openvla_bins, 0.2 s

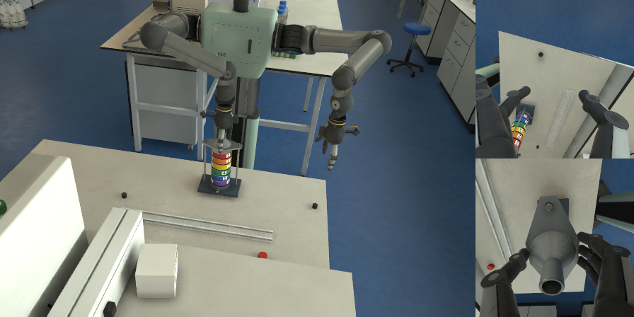R -64 -67 1677, -7 81 58, 12 -57 82, 77, tips 0 -50 145, 23 43 147, 0 44 147, -23 44 147. L 332 -2 1509, -8 81 58, 2 59 -81, 79, tips 0 49 145, 23 -102 129, 0 -48 147, -23 -102 129. Base. Camera 1162, 7 -81 -58

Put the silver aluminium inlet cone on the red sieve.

128 129 128 128 128 128 128 128 116 131 128 145 130 128 139 131 128 146 131 128 128 128 128 128 128 162 128 128 128 128 128 128 128 128 128 128 128 128 128 128 128
